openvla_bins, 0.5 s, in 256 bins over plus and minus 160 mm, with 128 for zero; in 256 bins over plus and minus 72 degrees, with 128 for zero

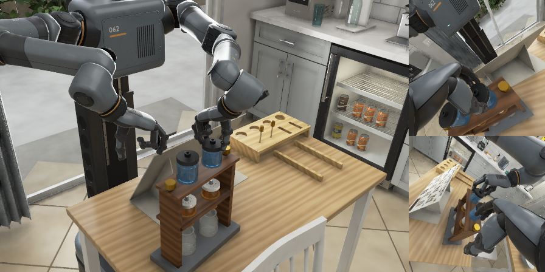R -157 36 1004, -3 86 51, 90 -20 39, 75, tips 17 1 124, 28 92 125, 6 92 125, -13 40 67. L 24 16 1130, -3 86 51, 76 35 -55, 51, tips 17 -12 123, 26 -79 124, 6 -80 124, -14 -43 56. Base. Camera 937, 3 -86 -51

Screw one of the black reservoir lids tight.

128 128 128 128 128 128 199 128 128 128 128 128 128 128 128 128 128 128 128 128 128 128 128 128 128 153 126 153 132 129 115 130 128 114 130 128 128 128 128 128 128
